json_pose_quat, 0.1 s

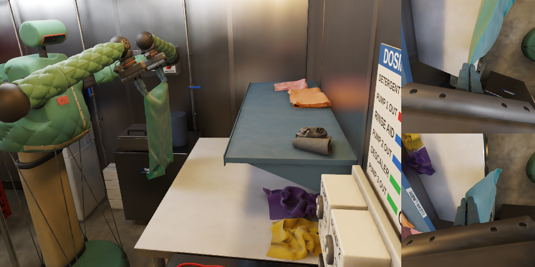R 657 -126 1352, 37 6 -93, -92 -15 -38, 2. L 636 134 1354, 37 1 -93, -93 -3 -37, 2. Base. Camera 1308 -1341 1646, -30 89 -34, 95 30 -8
{"right": {"position": [0.657, -0.126, 1.352], "rotation": [0.146, -0.747, 0.637, -0.124], "gripper": 0.002}, "left": {"position": [0.636, 0.134, 1.354], "rotation": [0.137, -0.707, 0.681, -0.133], "gripper": 0.002}, "base": [0.000, 0.000, 0.000]}

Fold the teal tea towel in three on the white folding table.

{"right": {"position": [0.658, -0.126, 1.351], "rotation": [0.145, -0.747, 0.637, -0.123], "gripper": 0.001}, "left": {"position": [0.637, 0.134, 1.353], "rotation": [0.136, -0.707, 0.682, -0.132], "gripper": 0.001}}
